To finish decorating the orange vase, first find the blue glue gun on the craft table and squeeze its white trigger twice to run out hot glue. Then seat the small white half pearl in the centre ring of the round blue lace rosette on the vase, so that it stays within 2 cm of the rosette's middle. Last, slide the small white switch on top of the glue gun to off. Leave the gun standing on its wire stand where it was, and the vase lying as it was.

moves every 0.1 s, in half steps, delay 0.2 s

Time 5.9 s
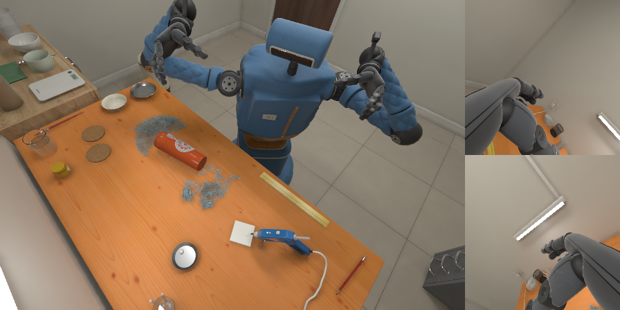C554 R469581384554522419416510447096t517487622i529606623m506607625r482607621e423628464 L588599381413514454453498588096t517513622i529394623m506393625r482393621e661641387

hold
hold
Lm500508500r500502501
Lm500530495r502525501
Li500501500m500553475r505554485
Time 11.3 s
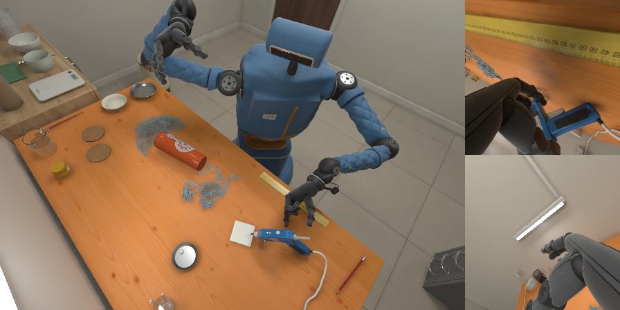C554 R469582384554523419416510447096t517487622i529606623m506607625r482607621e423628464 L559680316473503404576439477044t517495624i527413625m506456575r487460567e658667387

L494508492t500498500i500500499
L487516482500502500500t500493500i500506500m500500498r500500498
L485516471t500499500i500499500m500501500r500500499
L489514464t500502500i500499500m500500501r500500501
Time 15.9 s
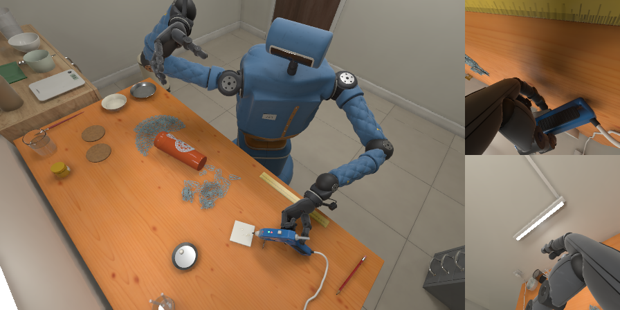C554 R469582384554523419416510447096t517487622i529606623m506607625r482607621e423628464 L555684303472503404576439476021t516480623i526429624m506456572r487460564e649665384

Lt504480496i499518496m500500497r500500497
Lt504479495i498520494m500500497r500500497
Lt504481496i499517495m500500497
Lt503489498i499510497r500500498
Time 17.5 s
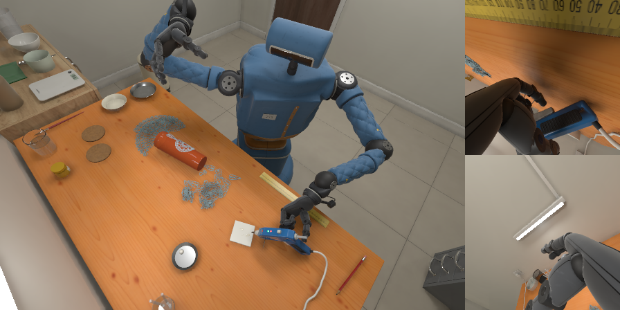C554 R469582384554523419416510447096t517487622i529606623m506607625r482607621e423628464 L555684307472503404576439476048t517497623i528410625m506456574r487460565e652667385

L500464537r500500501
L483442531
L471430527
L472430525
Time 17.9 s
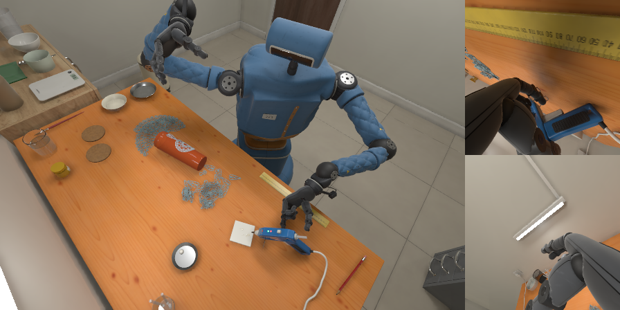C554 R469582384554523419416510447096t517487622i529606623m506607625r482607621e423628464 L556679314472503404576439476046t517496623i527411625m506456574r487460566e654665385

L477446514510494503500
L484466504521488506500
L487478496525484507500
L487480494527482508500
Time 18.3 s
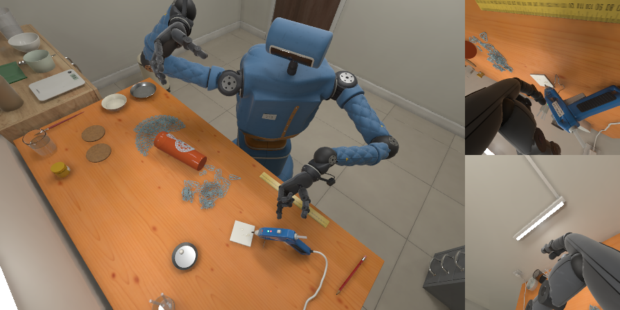C554 R469582384554523419416510447096t517487622i529606623m506607625r482607621e423628464 L550666318476510403578443475046t517496623i527412625m506456574r487460566e648658382

L487480496527484506500
L488478497527484506500
L488480497527484506500
L487480494527482508500
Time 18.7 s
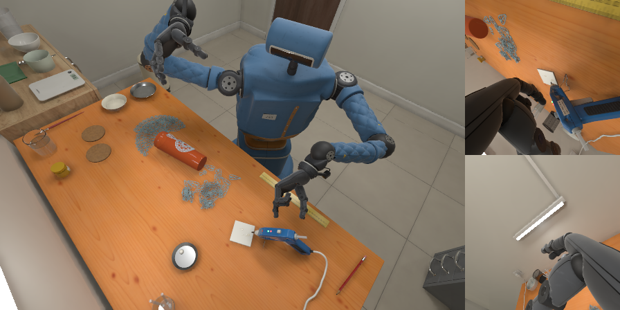C554 R469582384554523419416510447096t517487622i529606623m506607625r482607621e423628464 L547663316488529405584452474046t517496623i527412625m506456574r487460566e640653380

L487480494525482507500
L489480495526484505500
L489478495527484506500
L489478495527484508500
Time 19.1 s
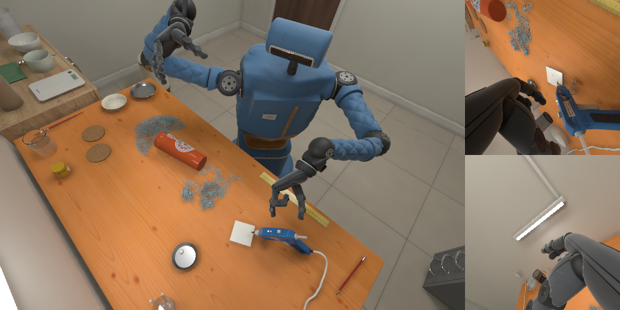C554 R469582384554523419416510447096t517487622i529606623m506607625r482607621e423628464 L544660315498548412589461477046t517496623i527412625m506456574r487460566e631648379

L490480493527482508500
L490482493525484507500
L492486498515490504500
L499492502506496502500
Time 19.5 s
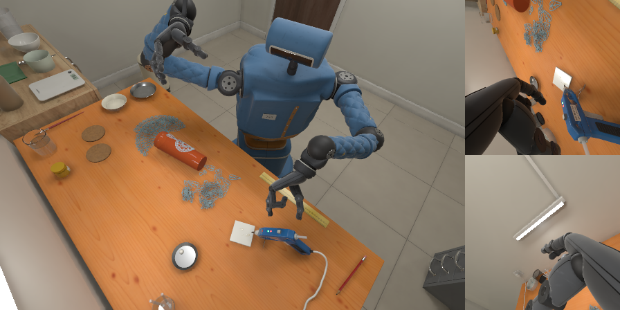C554 R469582384554523419416510447096t517487622i529606623m506607625r482607621e423628464 L541657313505565424594470481046t517496623i527412625m506456574r487460566e622643379

hold
hold
hold
hold
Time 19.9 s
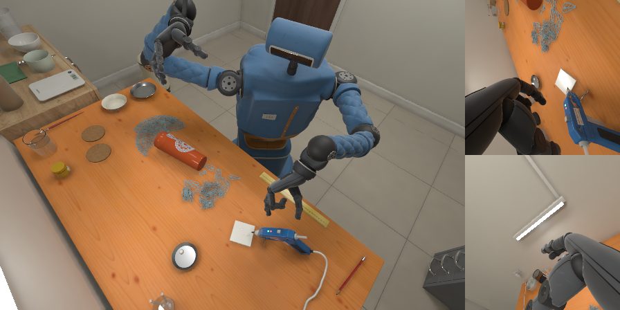C554 R469582384554523419416510447096t517487622i529606623m506607625r482607621e423628464 L541656313506567426594472482046t517496623i527412625m506456574r487460566e620642379

hold
Rm500487500r500495501
Rm500461491r502473499
Ri500499500m500444469r505441478
Rm500454455r504442453
Rm500478462r502467449
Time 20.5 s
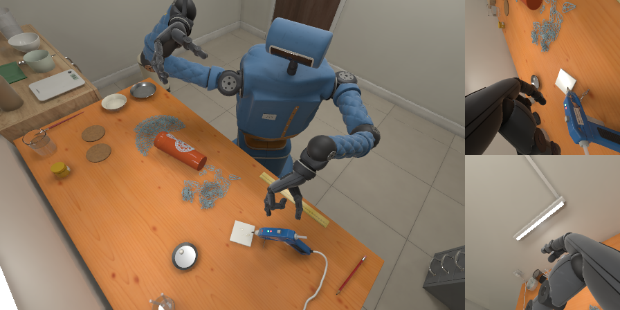C554 R469582384554523419416510447088t517487622i529606624m506578620r484587622e423628464 L541656313506567426594471482046t517496623i527412625m506456574r487460566e620642379

Rm500494480r500492468
Rr500498491
Rr500500497
hold
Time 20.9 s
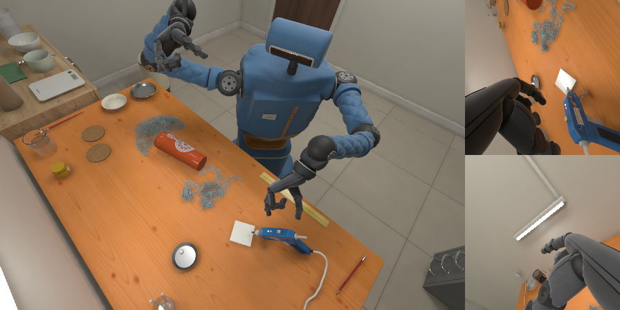C554 R469582384554523419416510447071t517487622i529605624m506544576r487540568e423628464 L541656313506567426594471482046t517496623i527412625m506456574r487460566e620642379

R499498502
R492500498
R486504492502500501500
R480508484
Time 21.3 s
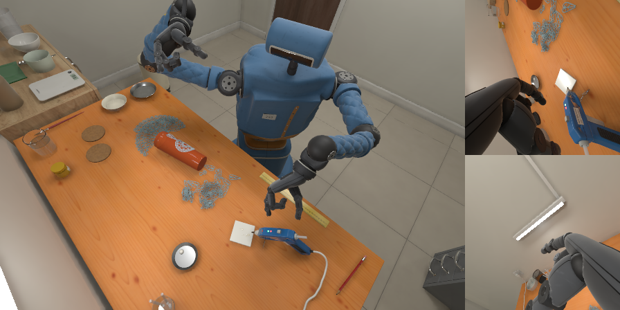C554 R468582383554523419416510447071t517487622i529605624m506544575r487540567e423629464 L541656313506567426594471482046t517496623i527412625m506456574r487460566e620642379

R473512478504498499500e496516493
R468518474506498500500e496518493
R463522471506498502500e496522484
R459530461508498502500e495526480
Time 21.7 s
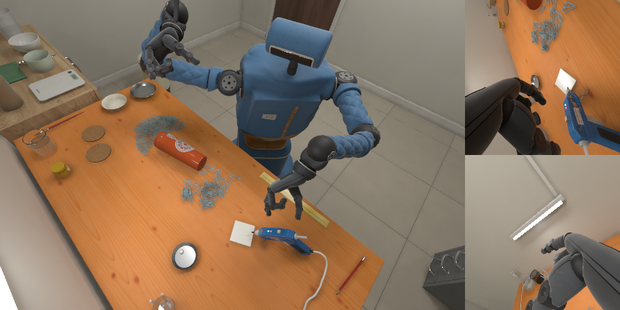C554 R462585379555525420416512446071t517487622i529605624m506544575r487540567e422633462 L541656313506567426594471482046t517496623i527412625m506456574r487460566e620642379

R457536454510496503500e496526476 L502498501
R458544451512496503500e496530472
R461554445511494505500e495534465
R465560440513494506500e501534467
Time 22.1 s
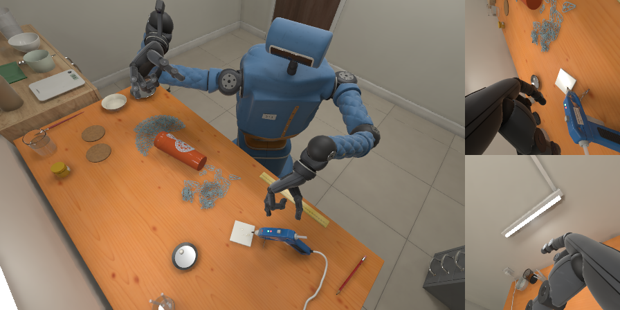C554 R451596367557533425418515444071t517487622i529605624m506544575r487540567e421639457 L541656313506567426594471482046t517496623i527412625m506456574r487460566e620642379

R469570433514492508500e500532463
R475574433516490511500e501532459
R485584427517486513500e505532452
R494590426517484515500e508532450
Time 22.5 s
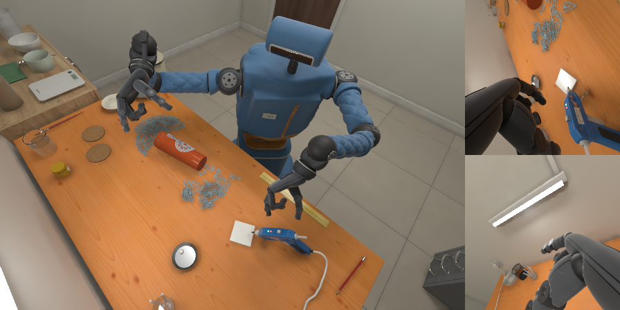C554 R445610354559544432421516441071t517487622i529605624m506544575r487540567e421646448 L541656313506567426594471482046t517496623i527412625m506456574r487460566e620642380

R504592426518482518500e512528443
R514592429517482521500e514522442
R522594429516480523500e519524441
R528596431518478526500e522520438
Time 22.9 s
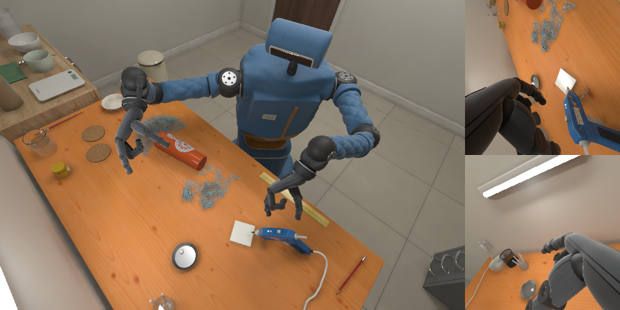C554 R446634335560562450429514431071t517487622i529605624m506544575r487540567e423652437 L541656313506567426594471482046t517496623i527412625m506456574r487460566e620642379

R534592437517476528500e524514438
R539586443515476529500e525510441
R539580449514476531500e527504443
R538576455514476533500e528500444
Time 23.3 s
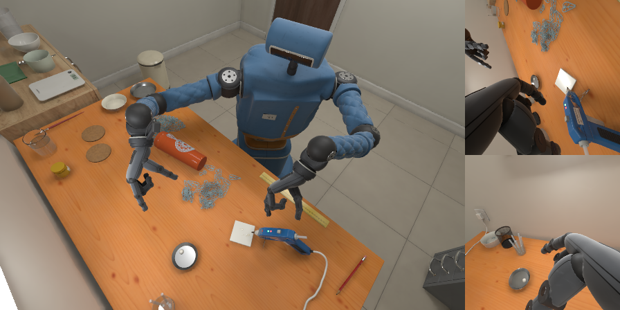C554 R453656322553579470441509420071t517487622i529605624m506544575r487540567e428655425 L541656313506567426594471482046t517496623i527412625m506456574r487460566e620642379

R536570460514474533500e530498446
R533562466512476532500e531496450
R529554471512478532500e529492456
R526548476510478532500e528492458
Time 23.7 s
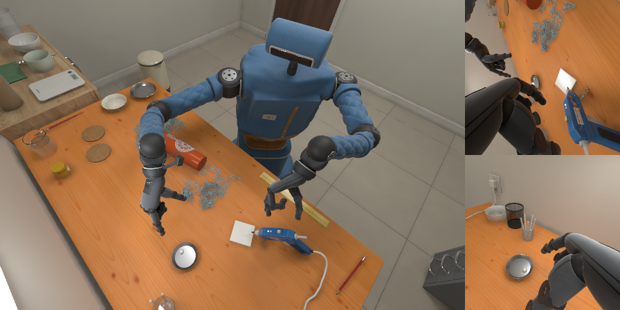C554 R459670314538591486454505412071t517487622i529605624m506544575r487540567e434654415 L541656313506567426594471482046t517496623i527412625m506456574r487460566e620642379

R519540478508480529500e527494462
R515532483507482527500e526492466
R512524487507484525500e525492472
R509518490506486523500e522490475
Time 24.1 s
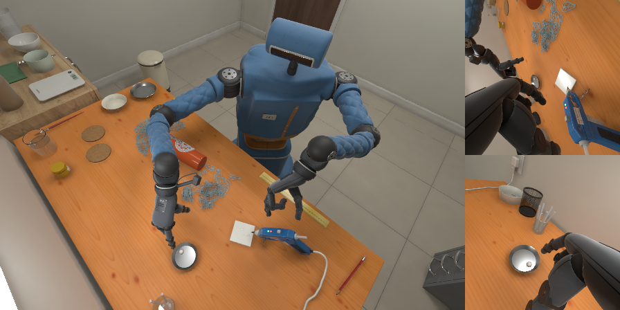C554 R463680309518598497467503406071t517487622i529605624m506544575r487540567e439652407 L541656313506567426594471482046t517496623i527412625m506456574r487460566e620642379

R507514491505488518500e519492478
R504508493502492513500e516496482
R503504497501494511500e512498487
R502500501
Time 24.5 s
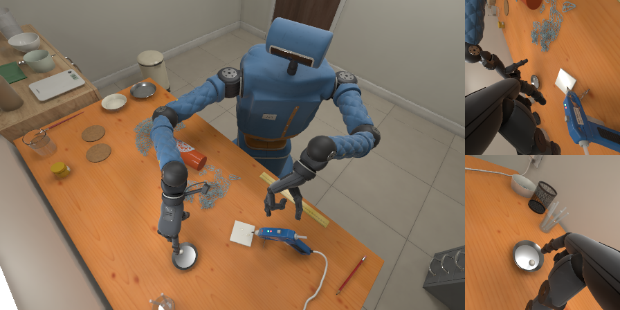C554 R463684307504600502475503403071t517487622i529605624m506544575r487540567e442650404 L541656313506567426594471482046t517496623i527412625m506456574r487460566e620642379

hold
R501498502
hold
hold
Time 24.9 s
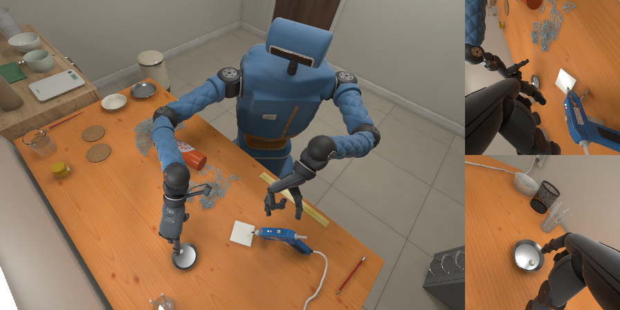C554 R463685307501600502477503403071t517487622i529605624m506544575r487540567e442650403 L541656313506567426594471482046t517496623i527412625m506456574r487460566e620642379

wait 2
R503496503
R505492505
hold
R501494502499500502500
hold
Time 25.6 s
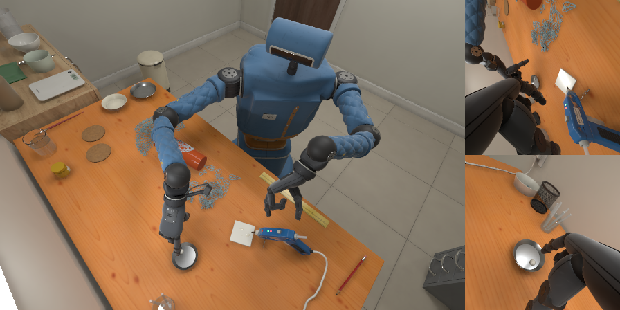C554 R464684307501600502477503403071t517487622i529605624m506544575r487540567e442650403 L541656313506567426594471482046t517496623i527412625m506456574r487460566e620642379

hold
R503516503t500503501i499492502
R504534501t500508502i499490502
R502534501t500512502i499492501
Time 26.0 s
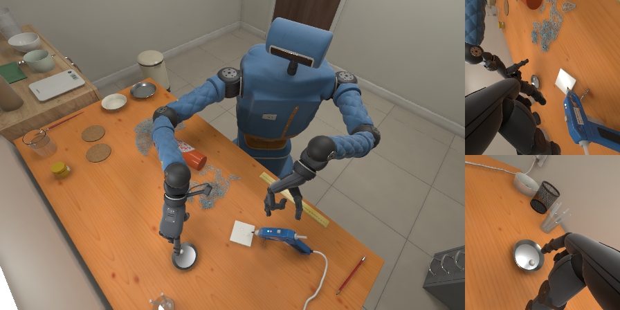C554 R464687307500600502477502403067t517489622i529600625m506544575r487540567e442650403 L541656313506567426594471482046t517496623i527412625m506456574r487460566e620642379

R501522502t500507501i500495500
R503510503t500504500
R503504503t500501500i500497500
Rt500511501i499489501m500500497r500500498
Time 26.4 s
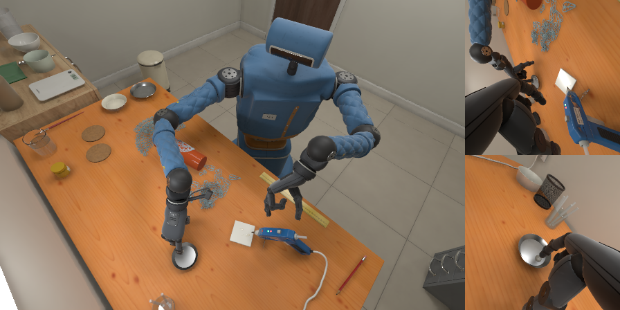C554 R464692307500600502477502403054t517498624i528593625m506544575r487540567e442653404 L541656313506567426594471482046t517496623i527412625m506456574r487460566e620642379

R501500502t500520501i498480500r500500497
Rt501519500i499482499m500500497r500500497
Rt500492499i501511499m500500502r500500502
Ri502521499
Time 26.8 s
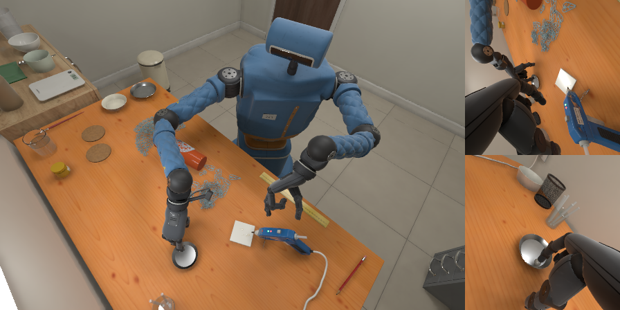C554 R464693307501600502477502403026t518516625i526575625m506544572r487540564e442653404 L541656313506567426594471482046t517496623i527412625m506456574r487460566e620642379

Ri502521499
Ri501505499
Ri500498500
R501496502
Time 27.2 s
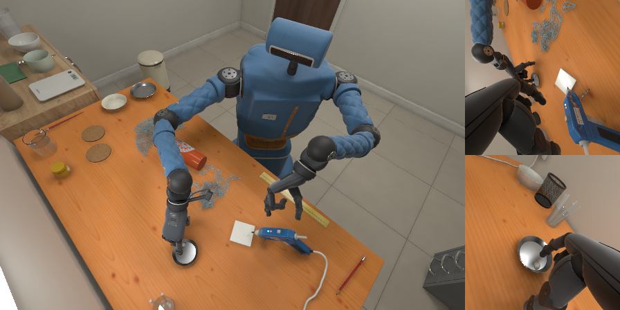C554 R464693307500600502477502403053t517500624i528596624m506544575r487540567e442653404 L541656313506567426594471482046t517496623i527412625m506456574r487460566e620642379

hold
hold
R501498502
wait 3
R503498503
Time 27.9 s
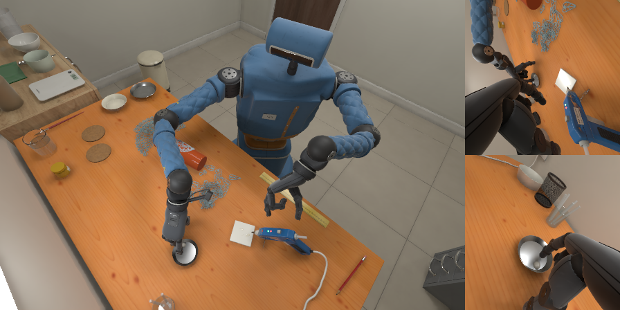C554 R464693307500600502477502403052t517500624i528594625m506544575r487540567e442653404 L541656313506567426594471482046t517496623i527412625m506456574r487460566e620642379

hold
R501498502
hold
hold
hold
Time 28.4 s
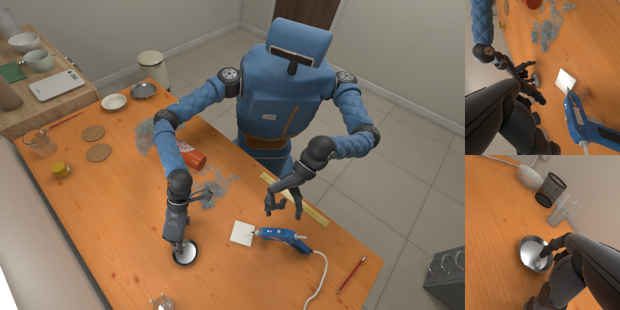C554 R464694307500600502477502403052t517500624i528594625m506544575r487540567e442653404 L541656313506567426594471482046t517496623i527412625m506456574r487460566e620642379

R504496501
R506496500
R509496496
R512496495
R512496495
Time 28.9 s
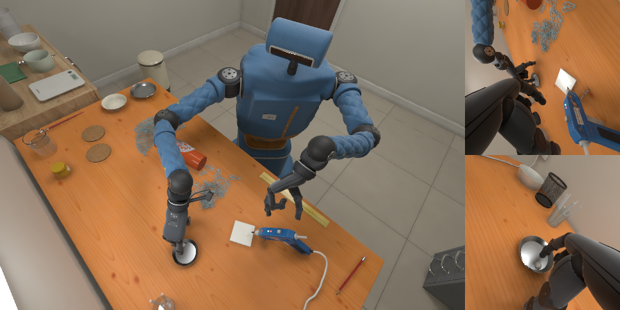C554 R465694307501600502477502403052t517500624i528594625m506544575r487540567e443654403 L541656313506567426594471482046t517496623i527412625m506456574r487460566e620642379

R512496495
R512496495
R512496495
hold
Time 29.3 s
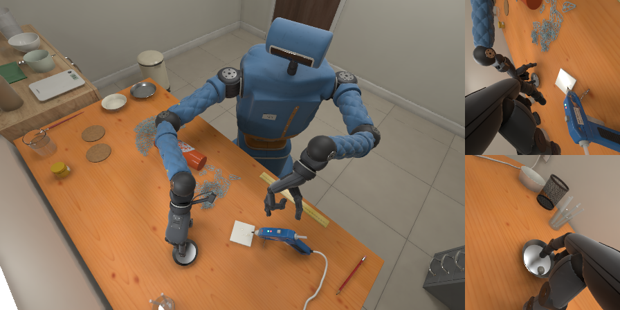C554 R467694305500600502477502403052t517500624i528594625m506544575r487540567e444654401 L541656313506567426594471482046t517496623i527412625m506456574r487460566e620642379

R504496501
hold
hold
R501482502t500503499i499493496
R502470501t500507494i499487488
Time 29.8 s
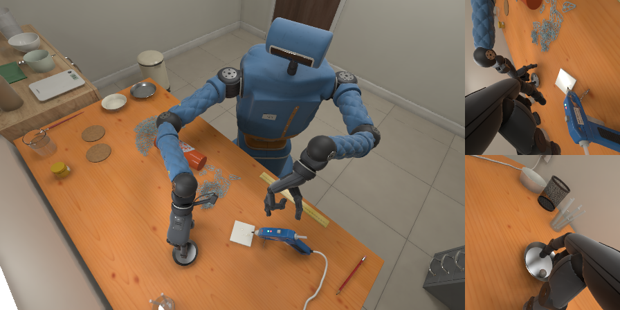C554 R468693304500600502477502403052t517500624i528593625m506544575r487540567e445654401 L541656313506567426594471482046t517496623i527412625m506456574r487460566e620642379

R502474494502500499500t500511488i499486485
R501488488t500512485i499489489
R502496480504500499500t500510489i499490495
R499498473506500500500t500510495i499490499
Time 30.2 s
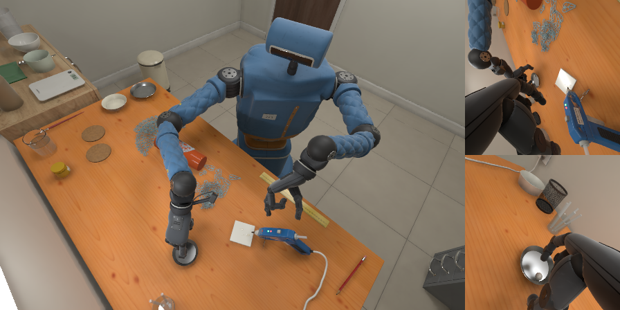C554 R468690302501600504477504403029t517514611i527575609m506544575r487540567e447652399 L541656313506567426594471482046t517496623i527412625m506456574r487460566e620642379

R499496466506500500500t500510499i499488500
R499496466504500499500t500511499i499493500
R502496471504500499500i499495500
R502496480t500506500i500497500
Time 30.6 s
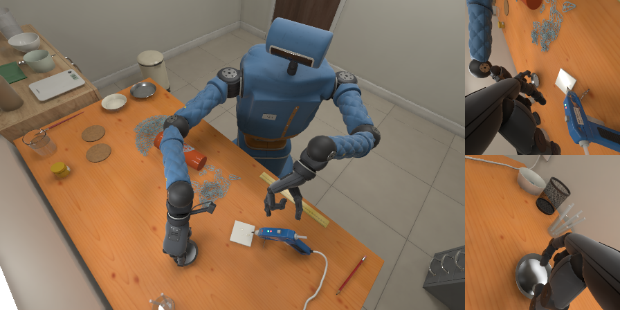C554 R467690295502600509477509403013t517525608i525564609m506544575r487540567e456650392 L541656313506567426594471482046t517496623i527412625m506456574r487460566e620642379

R501496490502500501500t500499500i500498499
R500496500500500500500t500500499i499493497m500500498r500500498
Rt500500499i500499500m500501500r500499500
Rt500503500i500501501m500500501r500500501
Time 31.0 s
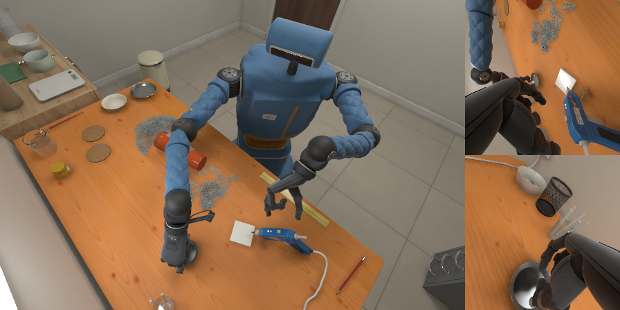C554 R467690292503599511477511403007t517528607i525560608m506544574r487540566e461649388 L541656313506567426594471482046t517496623i527412625m506456574r487460566e620642379

R503496505t500500501i500502501m500500501r500500501
R502494515498500501500t500495507i501506507
R499490527t499481514i501520514e472498519
R497488539496500501500t500472514i503530514
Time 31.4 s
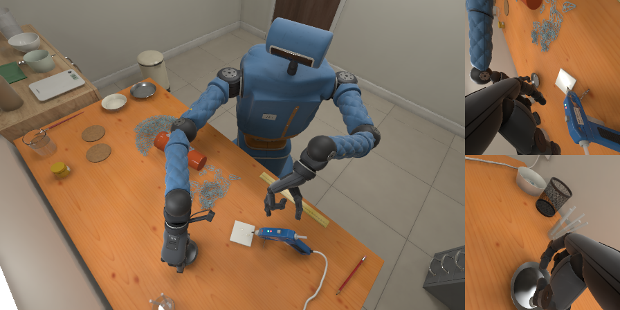C554 R467690293502599510477510403008t517528609i525561611m506544575r487540567e459650390 L541656313506567426594472482046t517496623i527412625m506456574r487460566e620642379

R498486543496500501500i502523508
R498492545496500501500i501513502
R498494543496500501500
R498498545496500501500t500498500
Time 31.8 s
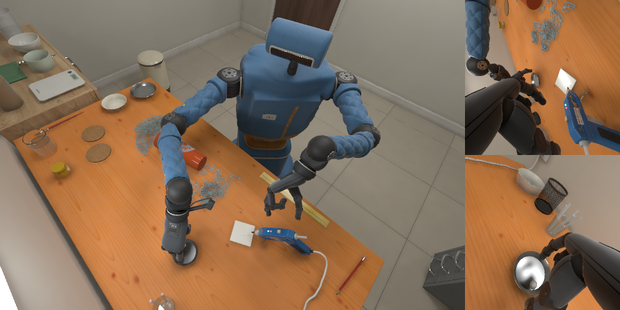C554 R466688301501600506477506403049t517501623i528591625m506544575r487540567e449650397 L541656313506567426594471482046t517496623i527412625m506456574r487460566e620642379

R498500545
R497502539498500499500
R500500531498500501500
R501500519
